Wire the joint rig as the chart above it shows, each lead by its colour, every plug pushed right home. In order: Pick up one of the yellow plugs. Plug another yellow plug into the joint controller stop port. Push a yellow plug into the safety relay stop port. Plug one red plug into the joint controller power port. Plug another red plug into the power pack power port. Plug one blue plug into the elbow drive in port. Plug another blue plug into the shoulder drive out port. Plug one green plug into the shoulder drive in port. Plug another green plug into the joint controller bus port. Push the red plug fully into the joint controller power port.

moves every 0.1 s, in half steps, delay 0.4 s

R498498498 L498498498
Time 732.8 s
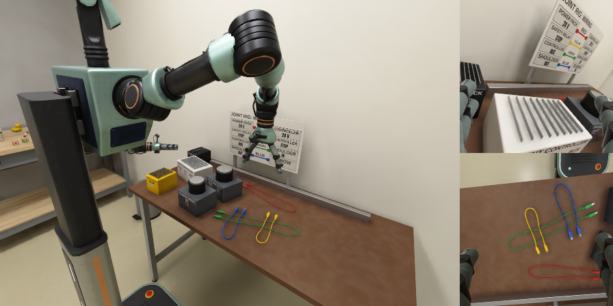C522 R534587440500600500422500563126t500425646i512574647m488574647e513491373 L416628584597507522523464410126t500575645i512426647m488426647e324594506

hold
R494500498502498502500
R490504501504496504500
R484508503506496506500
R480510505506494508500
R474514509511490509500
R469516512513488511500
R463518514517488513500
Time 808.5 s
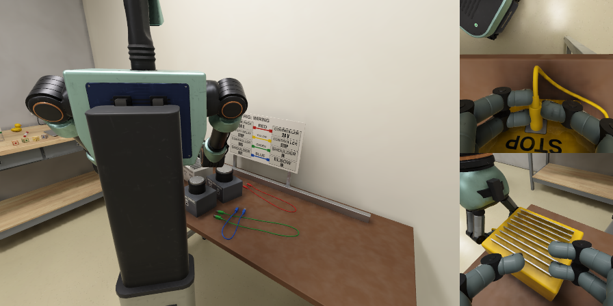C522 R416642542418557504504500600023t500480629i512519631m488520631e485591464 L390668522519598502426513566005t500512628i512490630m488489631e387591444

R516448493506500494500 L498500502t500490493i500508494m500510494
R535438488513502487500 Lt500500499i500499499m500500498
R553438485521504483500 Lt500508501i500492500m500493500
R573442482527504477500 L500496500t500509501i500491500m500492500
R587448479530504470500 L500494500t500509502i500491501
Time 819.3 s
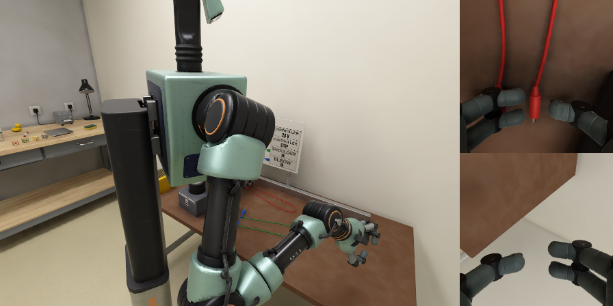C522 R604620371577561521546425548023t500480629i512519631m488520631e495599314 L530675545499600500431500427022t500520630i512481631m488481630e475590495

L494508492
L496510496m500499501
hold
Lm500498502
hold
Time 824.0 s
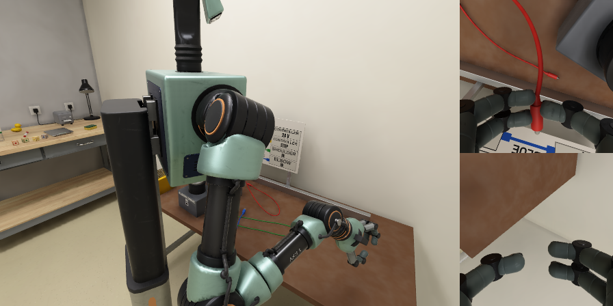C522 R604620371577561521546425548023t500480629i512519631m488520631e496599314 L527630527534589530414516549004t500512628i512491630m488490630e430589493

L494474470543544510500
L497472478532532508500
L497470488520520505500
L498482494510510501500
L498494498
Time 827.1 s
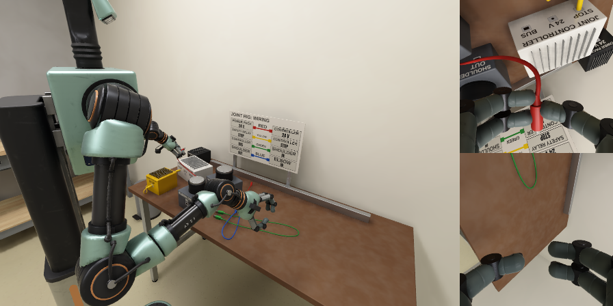C522 R539620405572561534537425555023t500480629i512519631m488520631e441599330 L437616533546569556455464581004t500512628i512491630m488490630e335589481

hold
hold
L497514510492498504500
L487532523480494509500
L480542541469488516500
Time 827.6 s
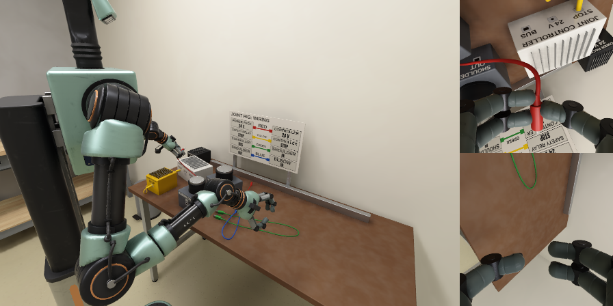C522 R538620405572561534537425555023t500480629i512519631m488520631e441599330 L437616533546569556455464582004t500512628i512491630m488490630e335589481

L475546553461484520500
L473552559459482522500
L473558559457482526500
L477558553457484526500
L480556547457484526500
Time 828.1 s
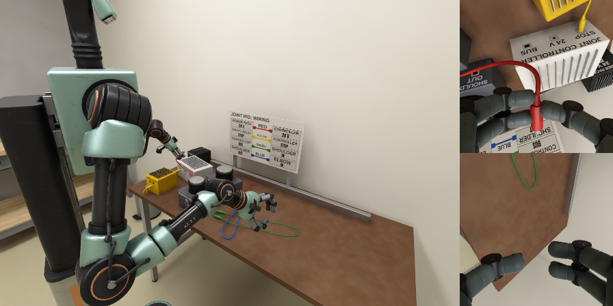C522 R539620405572561534537425555023t500480629i512519631m488520631e441599330 L435622538538579548453472584004t500512628i512491630m488490630e336586491

L484554537463486526500
L487552529469490524500
L491544517479494515500
L494536506488498509500
L494520500
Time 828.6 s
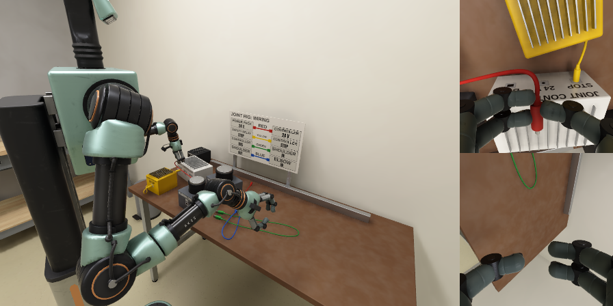C522 R539620405572561534537425555023t500480629i512519631m488520631e441599330 L427640554509599513442495582004t500512628i512491630m488490630e352587504

hold
L498498498
hold
hold
L498508500
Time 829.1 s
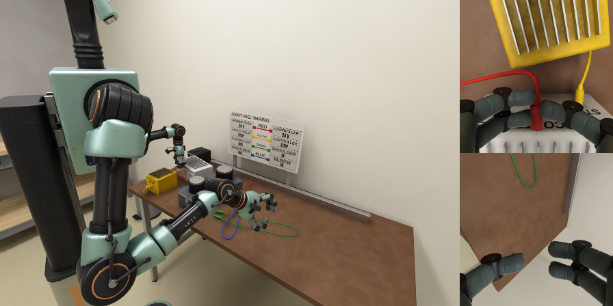C522 R539620405572561534537425555023t500480629i512519631m488520631e441599330 L426650557498600498440500580004t500512628i512491630m488490630e367590505

L498518500498502500500
L498528498
L498538498
L498544498
L500544498
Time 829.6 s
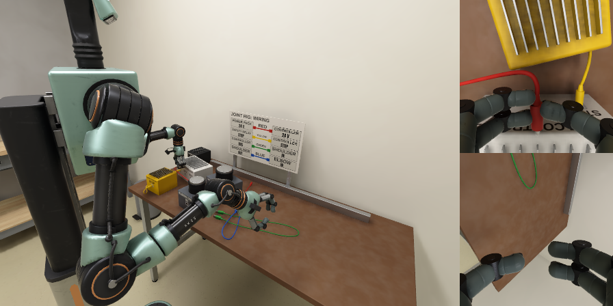C522 R539620405572561534537425555023t500480629i512519631m488520631e441599330 L426652557498600499440500580004t500512628i512491630m488490630e368590505

L500542498502500500500
L500532498
L498522498
L498510498
L498504498
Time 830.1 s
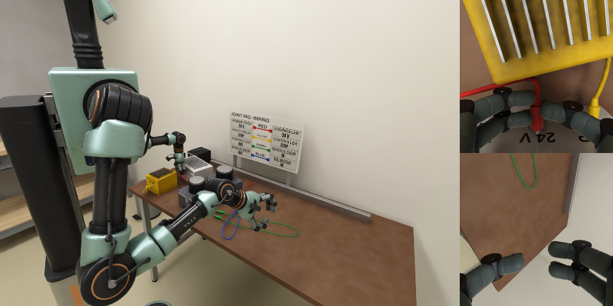C522 R539620405572561534537425555023t500480629i512519631m488520631e441599330 L426662557498600498441501580004t500512628i512491629m488490630e372592503

hold
hold
hold
hold
hold
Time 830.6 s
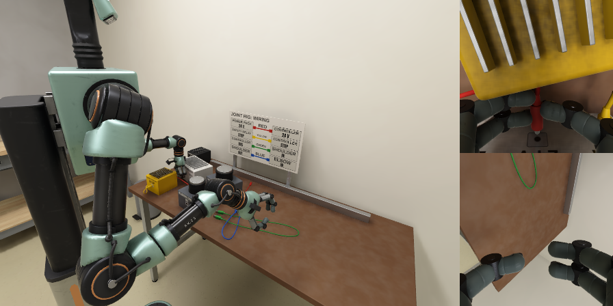C522 R539620405572561534537425555023t500480629i512519631m488520631e441599330 L426668557498600498441500580004t500512628i512491629m488490630e373593501

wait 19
L502496500502498498500
L506496502504496496500
L506498504
L504498504
L504498504
L504498502
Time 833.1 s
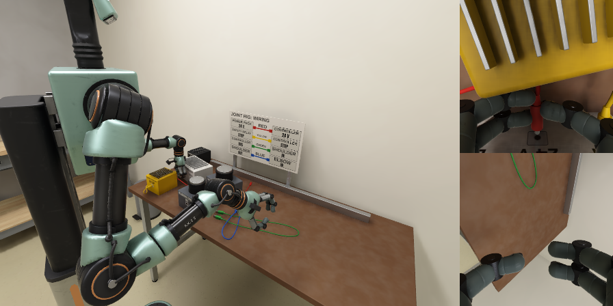C522 R539620405572561534537425555023t500480629i512519631m488520631e441599330 L426667558499600499440500580004t500512628i512491629m488490630e373593501

L504498502
hold
L504496502
hold
hold
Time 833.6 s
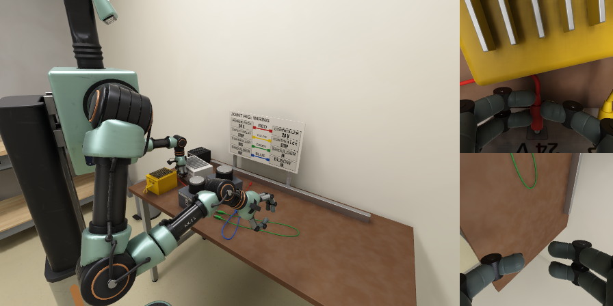C522 R539620405572561534537425555023t500480629i512519631m488520631e441599330 L427668559499600500439500579004t500512628i512491629m488490630e375593502

hold
L506496506
L508496508
L510496507
L513496509
L515494513
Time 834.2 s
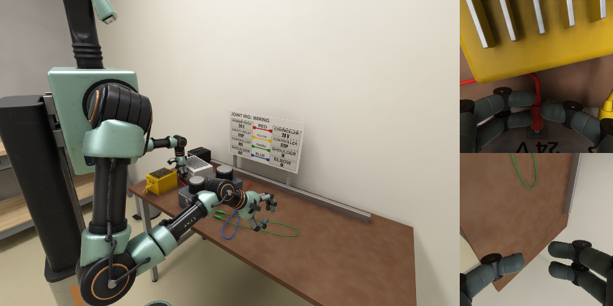C522 R539620405572561534537425555023t500480629i512519631m488520631e441599330 L428668559499600500439500579004t500512628i512491629m488490630e375593502

L517494513
L517494513
hold
L510494507
hold
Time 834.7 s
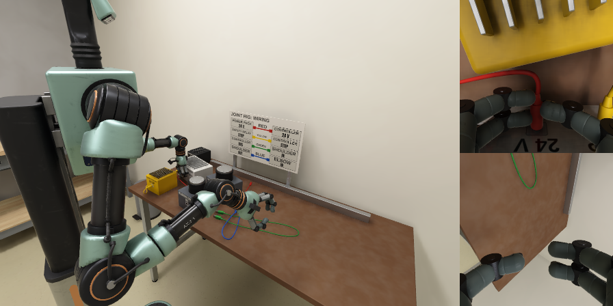C522 R538619405572561534537425555023t500480629i512519631m488520631e441599330 L428668560499600499439500579004t500512628i512491629m488490630e377593503

hold
L506494504
L502496500
L498496496
L494496492
hold
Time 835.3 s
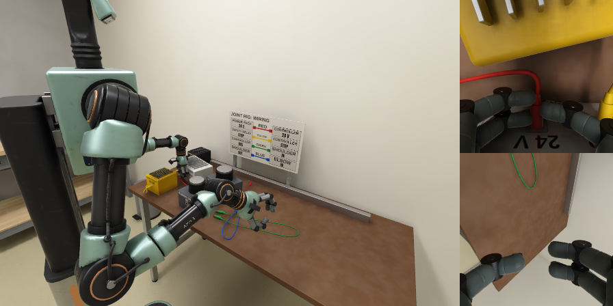C522 R538620405572561534537425555023t500480629i512519631m488520631e441599330 L429668560499600499439500579004t500512628i512491630m488490630e378592503

hold
hold
L498498496t500486491i500511494m500512493
L500498498t500494496i500503497m500504497
L500498498t500504500i500493500m500495500
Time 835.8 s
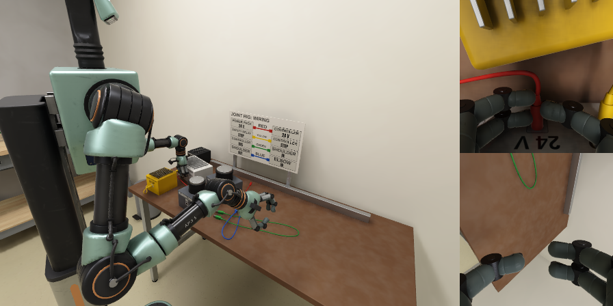C522 R539620405572561533537426555023t500480629i512519631m488520631e441599330 L429668560500600500439500580004t500512628i512491630m488490630e376593502

L500498498t500508501i500490501m500491501
L500496498t500509501i500490501m500491500
L500492498i500494501
L496478496502502498500t500502500i500498500m500498500
L492460494504502498500
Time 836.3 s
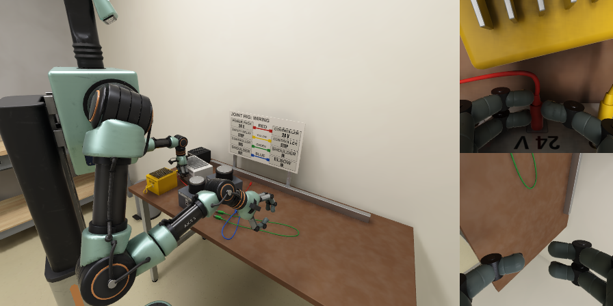C522 R539620405572561534537425555023t500480629i512519631m488520631e441598330 L429668560500600500439500579009t500514628i512488629m488487630e377593502

L490438497514508493500t500499500
L490422501526514491500
L488418501535518488500
L488418501543522486500
L490416501551526487500
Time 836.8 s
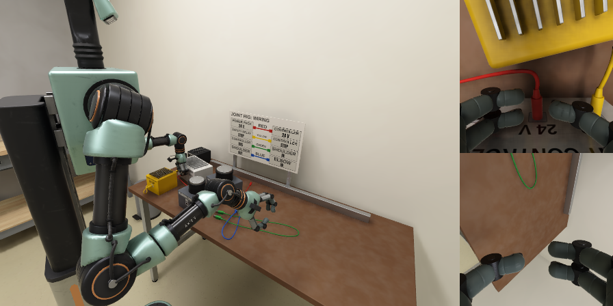C522 R539620405572561534537425555023t500480629i512519631m488520631e441599330 L428661560501600503441498580023t500521629i512481630m488480630e373593502

L490418501554526489500
L490424503556524489500
L490432503558522491500
L492444502554520495500
L492454500546516498500
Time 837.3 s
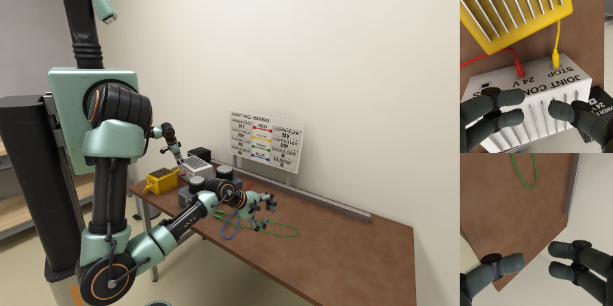C522 R539620405572561534537425555023t500480629i512519631m488520631e441599330 L426639561517590540456471585022t500520629i512481630m488480630e348587501

L494458500534510498500
L496464500520506499500
L498478500510502499500
hold
L498498500500500500500
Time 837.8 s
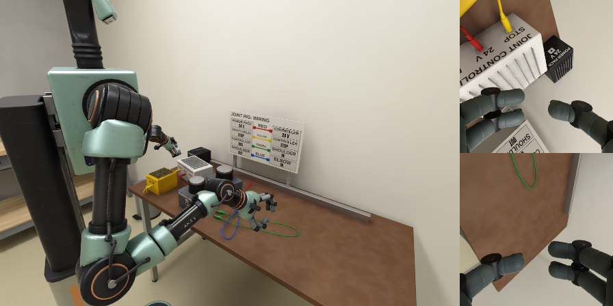C522 R539620405572561534537425555023t500480629i512519631m488520631e441599330 L424622562532562572468435570022t500520629i512481630m488481630e330576499

hold
hold
hold
hold
hold
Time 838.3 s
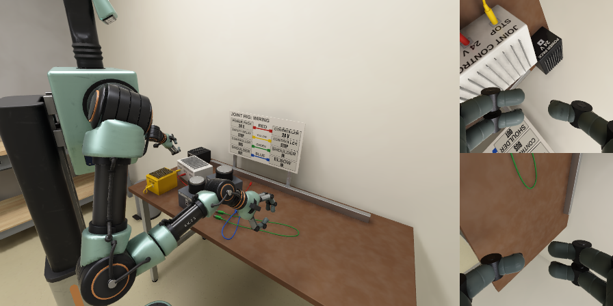C522 R539620405572561534537425555023t500480629i512519631m488520631e441599330 L424618563533557575469431566022t500520629i512481630m488481630e328572501

L498500498
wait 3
B503499496
B512495486
L502498498 B525490471
B536485457
B545480446
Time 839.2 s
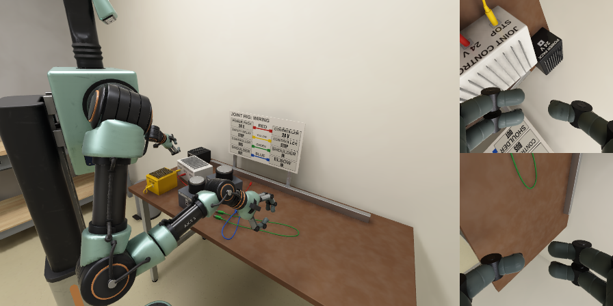C522 R539620405572561534537425555023t500480629i512519631m488520631e441599330 L424619563533557575469431566022t500520629i512481630m488481630e328572501

B552477439
B556475433
B555475433
L496496496 B551477437
B545480445
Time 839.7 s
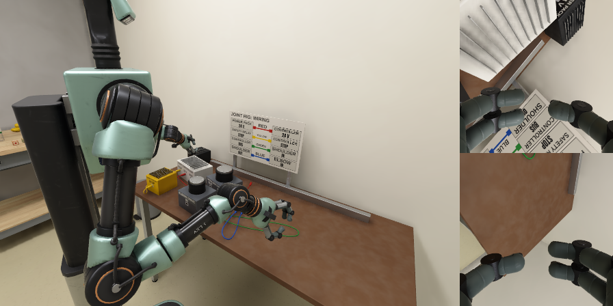C522 R553619391576561524544425550023t500480629i512519631m488520631e448599328 L458619562543557570478431569022t500520629i512481630m488481630e357573511

B535485457
B524489470
B511495485
hold
hold
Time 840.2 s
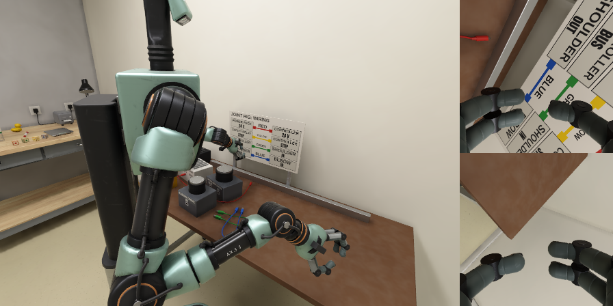C522 R579620358579561506555426538023t500480629i512519631m488520631e460598322 L527619547557557558495431572022t500520629i512481630m488481630e415572523

hold
hold
hold
hold
hold
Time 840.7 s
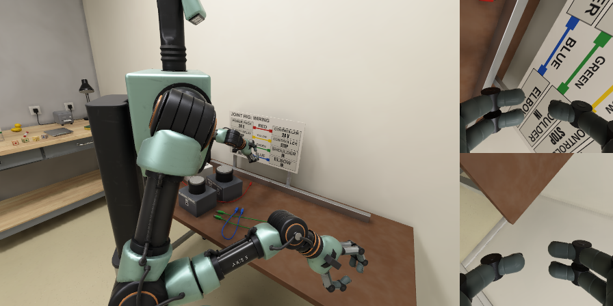C522 R581619349580561501556425535023t500480629i512519631m488520631e462598320 L541618540561557555499431573022t500520629i512481630m488481630e428571523

hold
hold
L496516504488492499500
L498534508474484497500
L499536512458474498500
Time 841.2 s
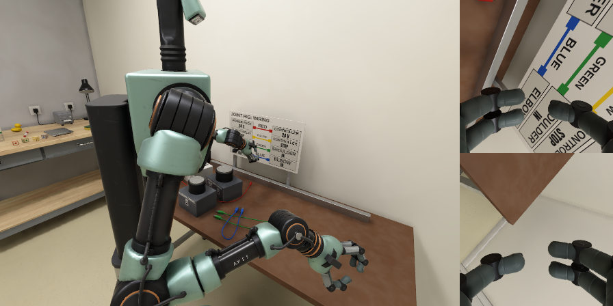C522 R583620349579561501557426535023t500480629i512519631m488520631e463599321 L542619540561557555499431573022t500520629i512481630m488481630e429572523

L497534518446462499500
L495538522442454501500
L493542524442450503500
L493546522446448507500
L493550522448446509500
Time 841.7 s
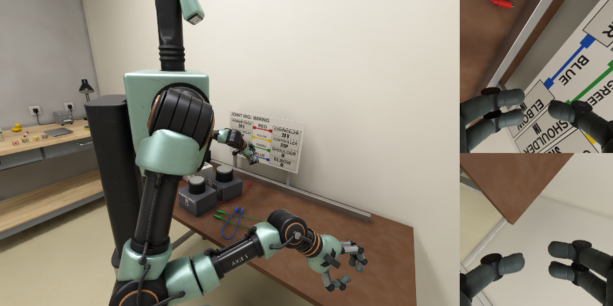C522 R582620349579561501557425535023t500480629i512519631m488520631e463599321 L541625542556566550489446583022t500520629i512481630m488481630e431572524

L495556520452442510500
L495558520457442514500
L495562520459440518500
L495562520465442520500
L495564518473450519500
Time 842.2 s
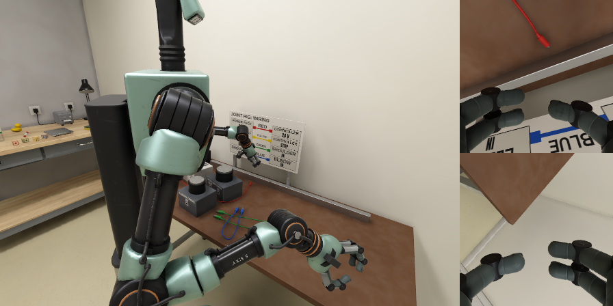C522 R582620349579561501557425535023t500480629i512519631m488520631e463599321 L539638549532590530447491585022t500520629i512481630m488481630e442575525

L495564514479458517500
L496558506489474513500
L496546502496488506500
L496524500500496502500
L496506500
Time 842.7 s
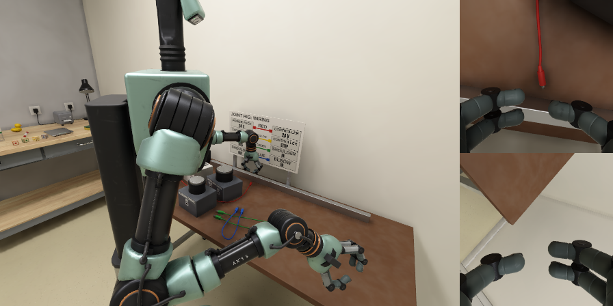C522 R582620349579561501557425535023t500480629i512519631m488520631e463599321 L538656554507600506411503546022t500520629i512481630m488481630e463585518

hold
hold
L500510498500496500500
L500522498500494500500
L500526496500494500500
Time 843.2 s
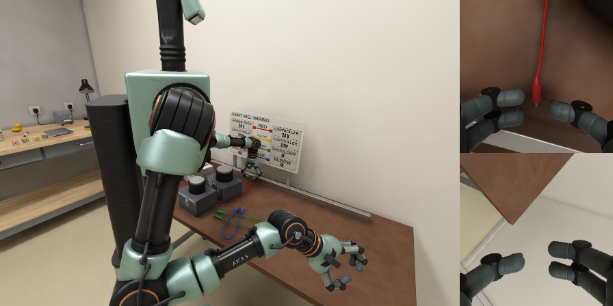C522 R582620349579561501557425535023t500480629i512519631m488520631e462599321 L538666555500600500406500534022t500520629i512481630m488481630e472586514

L500528498
L498532498500498500500
L500532498
L500526498502500500500
L498518498
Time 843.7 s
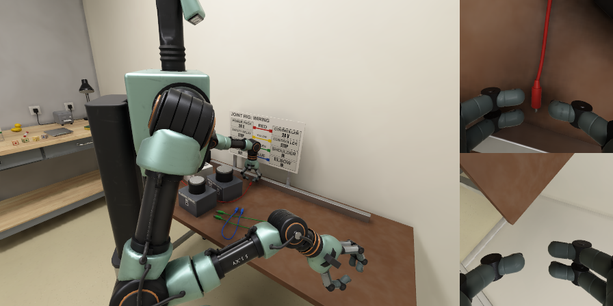C522 R582620349579561501557425535023t500480629i512519631m488520631e463599321 L538670555500600500405500531022t500520629i512481630m488481630e475587513

hold
L498500498
hold
hold
Lt500496500i500504500m500505500
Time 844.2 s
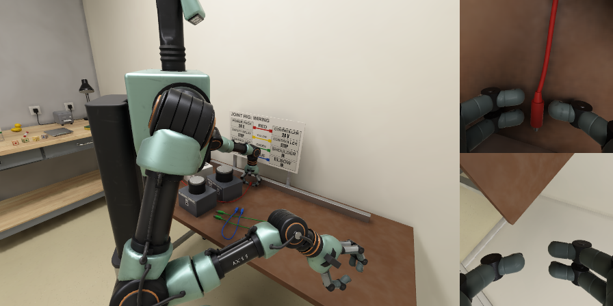C522 R582620349579561501557425535023t500480629i512519631m488520631e462599321 L538678555500600500405500530022t500520629i512481630m488481630e480587511

hold
Lt500496500i500504500
Lt500497500i500504500m500505500
Lt500497500i500504500m500505500
Lt500497500i500504500
Lt500501500i500504500m500500501
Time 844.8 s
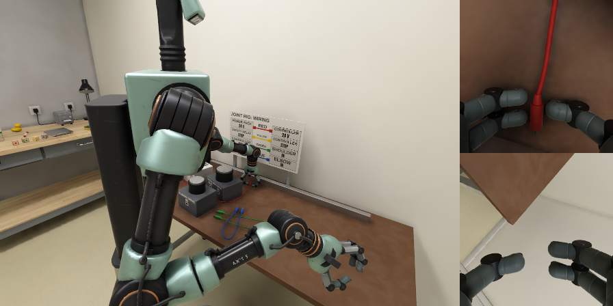C522 R582620349579561501557425535023t500480629i512519631m488520631e462599321 L538679555500600500405500530017t500518629i512483630m488484630e480587510

Lt500502500i500504500m500499500
Li500505500
Li500505500
Lt500496498i500501499m500503499
Lt500489494i500505496m500508496
